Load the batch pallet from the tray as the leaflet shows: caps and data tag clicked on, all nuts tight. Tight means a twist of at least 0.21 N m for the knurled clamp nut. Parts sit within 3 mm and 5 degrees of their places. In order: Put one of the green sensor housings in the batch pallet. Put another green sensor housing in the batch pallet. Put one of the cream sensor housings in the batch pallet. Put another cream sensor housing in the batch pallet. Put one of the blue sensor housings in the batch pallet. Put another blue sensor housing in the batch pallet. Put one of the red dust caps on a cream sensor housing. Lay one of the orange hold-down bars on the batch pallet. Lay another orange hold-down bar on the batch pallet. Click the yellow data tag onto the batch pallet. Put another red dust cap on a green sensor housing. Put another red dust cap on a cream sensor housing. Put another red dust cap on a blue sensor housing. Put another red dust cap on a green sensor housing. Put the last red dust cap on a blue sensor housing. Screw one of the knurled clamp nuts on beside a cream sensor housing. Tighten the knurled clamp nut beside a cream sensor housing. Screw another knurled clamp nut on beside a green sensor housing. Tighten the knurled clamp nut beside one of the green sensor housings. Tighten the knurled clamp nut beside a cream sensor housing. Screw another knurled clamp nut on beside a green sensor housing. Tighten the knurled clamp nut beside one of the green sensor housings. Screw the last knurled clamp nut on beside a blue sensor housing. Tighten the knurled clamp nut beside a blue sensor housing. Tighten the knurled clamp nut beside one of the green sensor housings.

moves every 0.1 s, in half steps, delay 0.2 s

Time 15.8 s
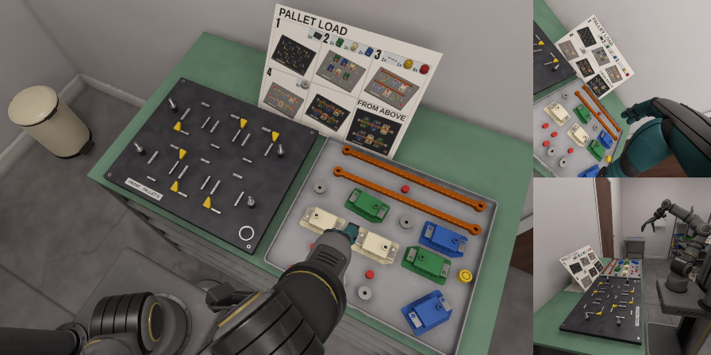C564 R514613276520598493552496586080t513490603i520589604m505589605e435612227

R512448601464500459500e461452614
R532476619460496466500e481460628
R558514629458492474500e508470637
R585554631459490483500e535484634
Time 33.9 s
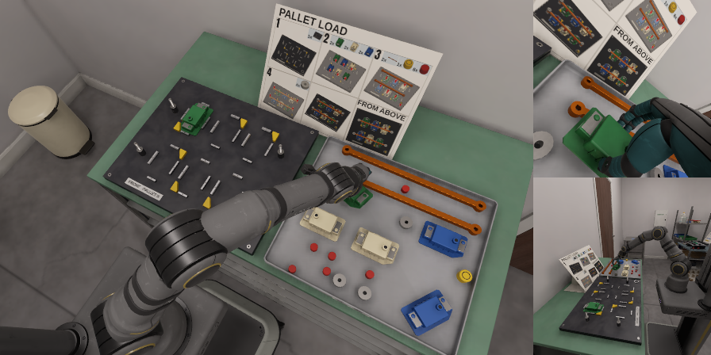C564 R536698344499600499583501556041t513512604i520565605m506565605e457614288

R358454518499566498500
R356458515499566498500t502517497m499491498
R353466507499564498500
R351474499497564499500
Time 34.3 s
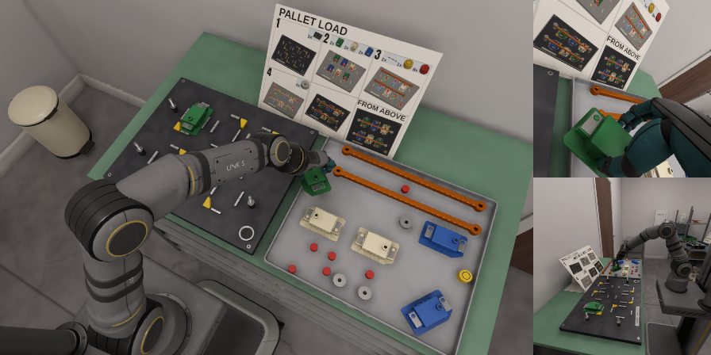C564 R511690348499600500598501520041t513512604i520565605m506565605e436608290

R350488490498562501500
R351502485498560501500
R357526479498556501500
R368548474497552502500
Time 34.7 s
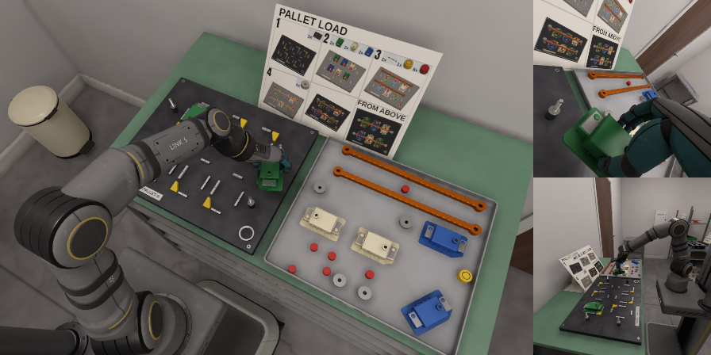C564 R485686348500600501598500483041t514512604i520565605m505565605e428606287

R398570477497540502500
R430578483497526502500
R465570489497514499500
R485550495
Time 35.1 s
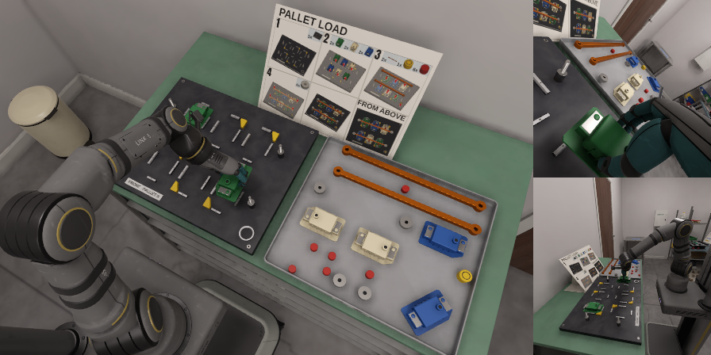C564 R464695345500600500590500456041t514512604i520565605m505565605e422608291

R496526498
hold
R502502499
hold
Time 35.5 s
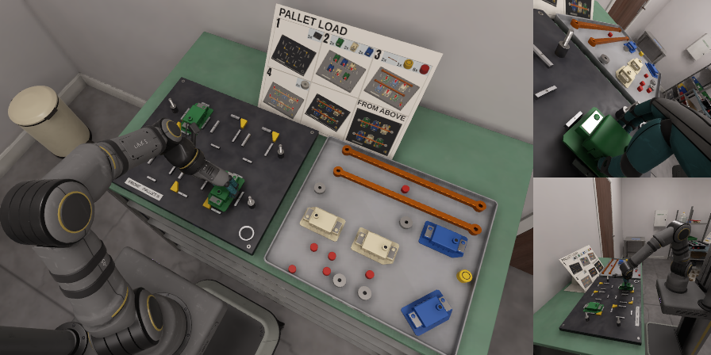C564 R460703344500600500588500452041t514512604i520565605m505565605e420610295

R502500499
hold
Rt500517497
R503500501
R506504498502496499500
R509508499
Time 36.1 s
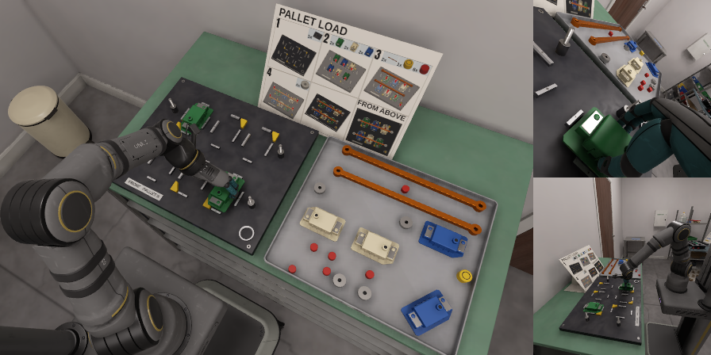C564 R460703344500600500588500452041t514512604i520565605m505565605e420610295

R506514498502496499500
R504516500
R502516499
R502512499t500509499i500495499m500496499
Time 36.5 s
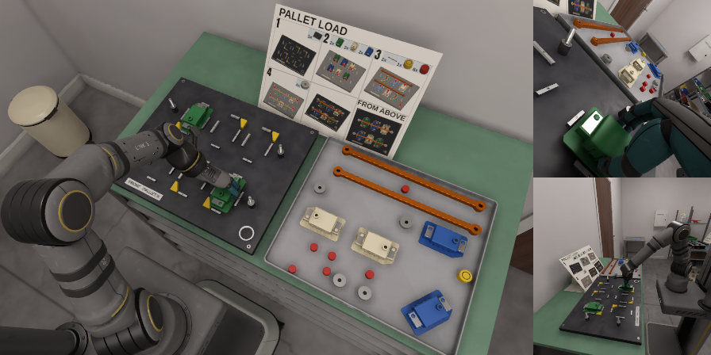C564 R461705344501600500589500454041t513512604i520565605m505565605e420611295

R502508499t501500500i500499500m500499500
Rt500499500i500501500m500501500
R501502502t500499500i500502500m500502500
Rt500499500i500503500m500503500
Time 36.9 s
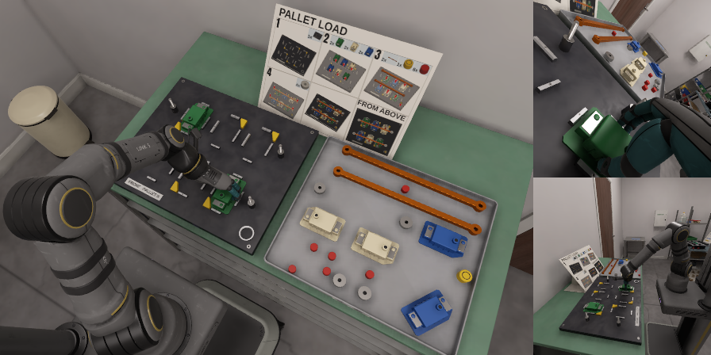C564 R461707344501600500589500454044t514509604i520566605m505566605e420611296

Rt500498500i500503500m500503500
Rt500495500i500506500m500506500
Rt499496500
hold
hold
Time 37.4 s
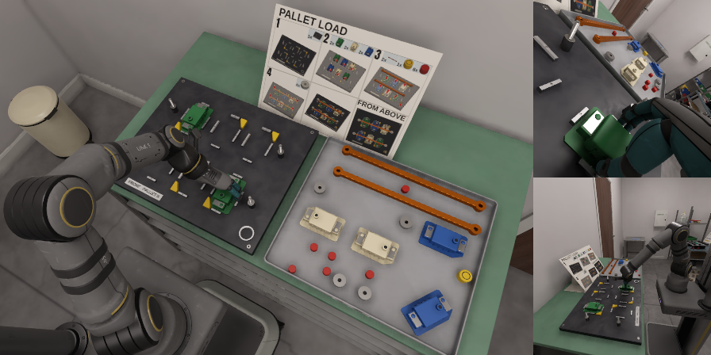C564 R461707344501600500589500454052t514506605i520571605m505571605e420612297

R503500498
hold
hold
hold
hold
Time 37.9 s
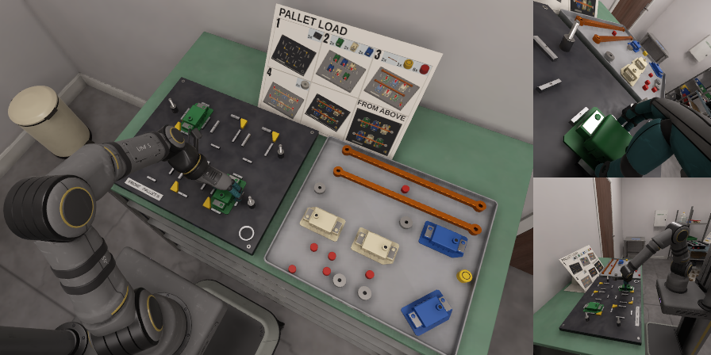C564 R461707344501600500589500454055t513505604i520573605m505573605e420612296

R503476501
R506448501
R523416507500494500500
R551400513500486500500
R593410520500472500500
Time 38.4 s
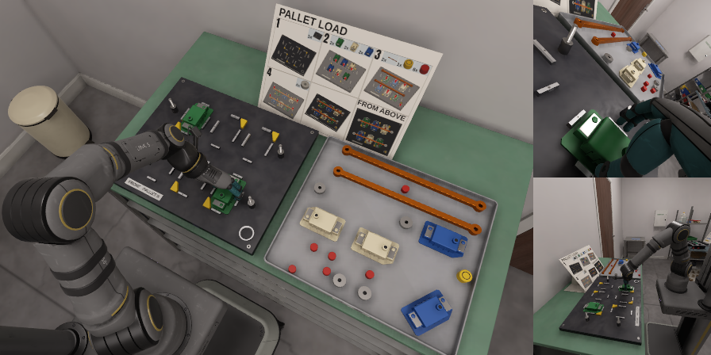C564 R462702344501600501589500454055t513505604i520573605m505573605e421609293

R626432520500460500500t500498500i500503500m500503500
R649460515500452500500t500497500
R659478509500446500500i500503500m500503500
R662494498500442500500
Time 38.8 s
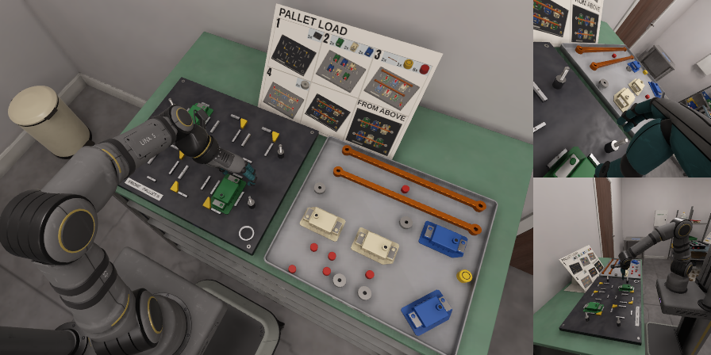C564 R477688347500600501595500470058t513504605i520575605m505575605e427606288

R662504488500440500500
R659512475502438499500
R655518464502436499500
R647520452502434499500
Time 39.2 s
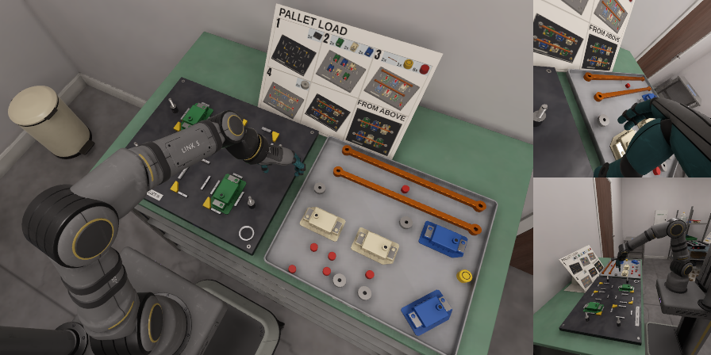C564 R505687346499600500600501504062t513502605i520577605m505577605e436608289

R637522444502436499500
R627524432502436499500e607520452
R618526421502436499500e610528438
R608530406502434499500e610536419
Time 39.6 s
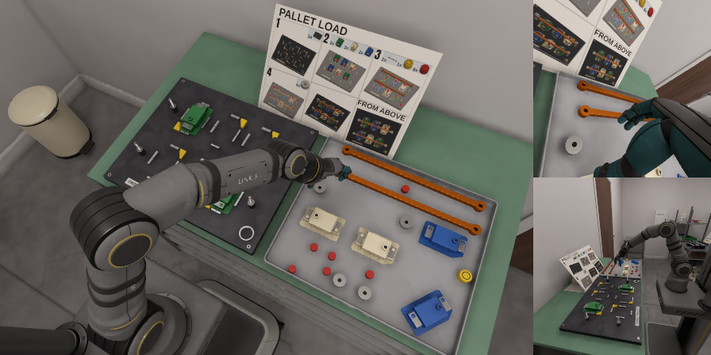C564 R530690338499600499591502541062t513502605i520577605m505577605e452610285

R598532393503432498500
R581534388504434500500
R559534392504442500500
R536534414503456501500
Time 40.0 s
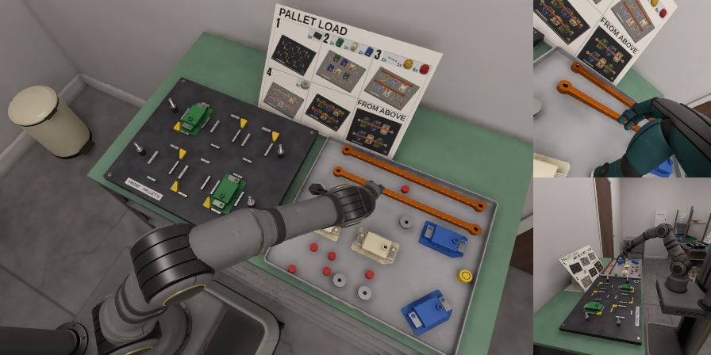C564 R548696322500600498569502573062t513502605i520577605m505577605e470617270

R517532444502474499500
R506524472502486499500
R501514490
hold
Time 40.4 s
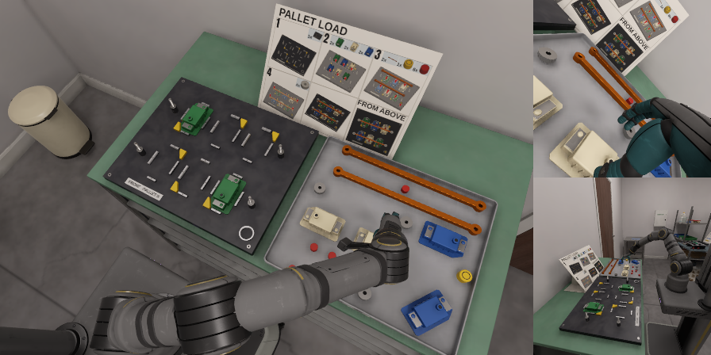C564 R555701308500600499549500587062t513502605i520577605m505577605e477623261

hold
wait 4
R498500501
hold
hold
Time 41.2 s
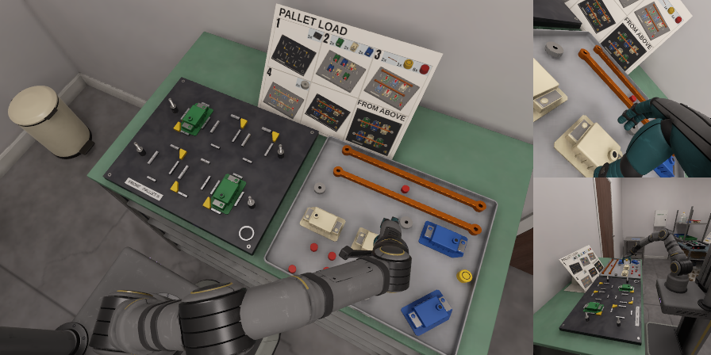C564 R555703308501600500547500588062t513502605i520577605m505577605e478623260

hold
R501520502
R501538502498502501500
R501550502
R500544500t500503500i500498500m500497500
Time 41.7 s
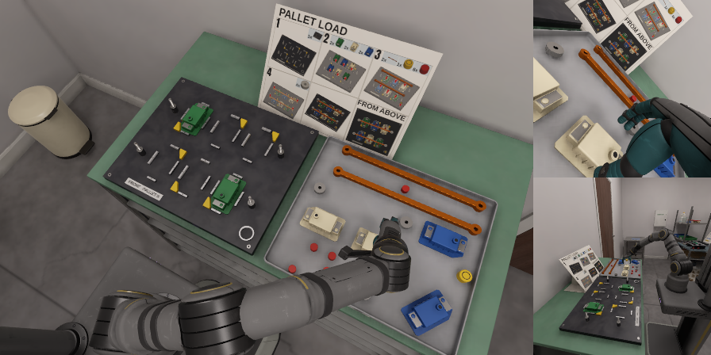C564 R555704308501600500547500588062t513502605i520577605m505577605e478625260

R500530500t500508500i500492500m500492500
R500520500t500512500i500488500m500488500
R501510502t500512500i500489500m500488500
R500506500t500511500i500488500m500488500
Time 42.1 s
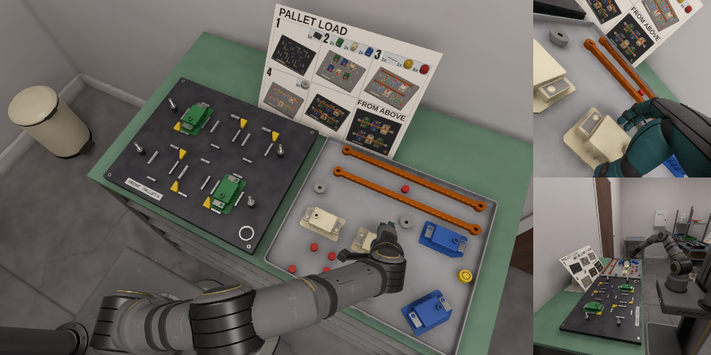C564 R555711308500600499548501588052t513507605i520572605m505571605e481627260

R500504500t500501500i500499500m500499500
Rt500508499i499498499m500498499
Rt501516498i499495499m500495498
Rt501517497i499493499m500493498
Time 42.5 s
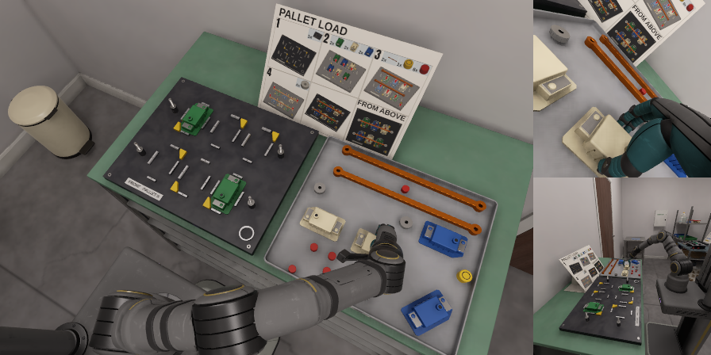C564 R555712308500600499548501588043t513510605i520566606m505566606e481628260

Rt501518497i499491499m500491498
R501500502
R501496502
R500492500
R500482500
R498470501
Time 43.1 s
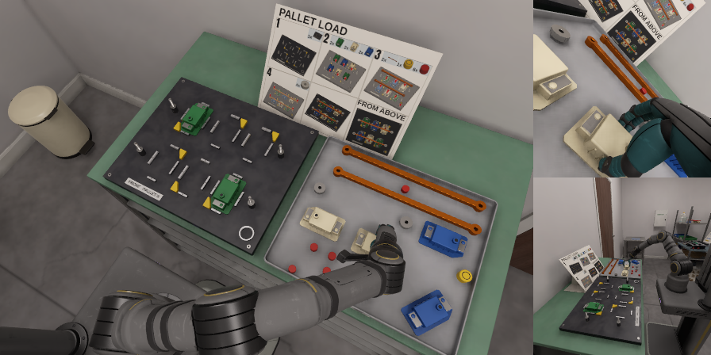C564 R555712308500600499548501588041t513512605i520565605m506566605e481627260

R500464500
R500464500
R500474500
hold
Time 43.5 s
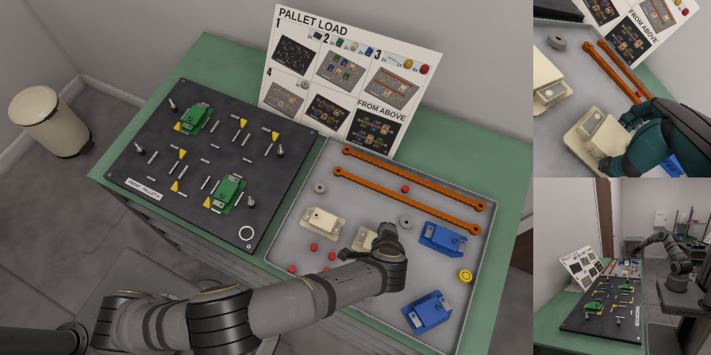C564 R555707308500600499548501588041t513512605i520565605m506566605e479625260

hold
hold
R488492515500490500500
R471484530500480500500
R445474556500464500500
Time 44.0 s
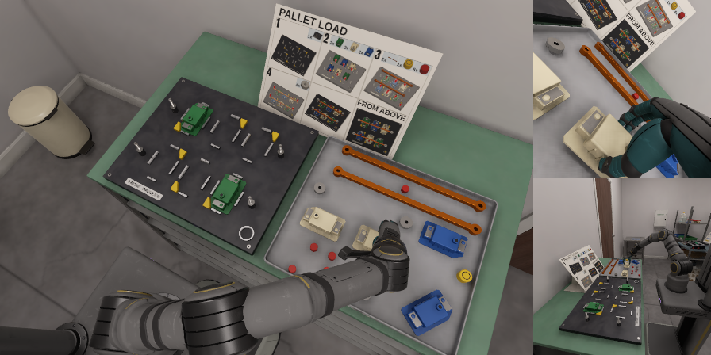C564 R555705308500600499548501588041t513512605i520565605m506566605e478624261

R424470574500452500500
R408464591500444500500
R404464598501440502500
R403462601501440502500
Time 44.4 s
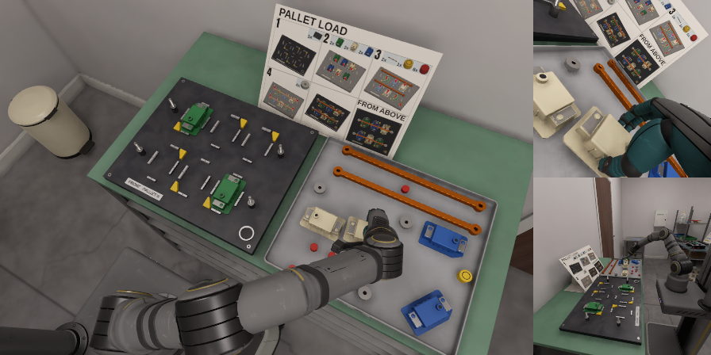C564 R545701317501600499528501596041t513512605i520565605m506566605e475621262

R403464601501440502500
R402464599500440500500
R400466601500440500500
R399468602500440500500
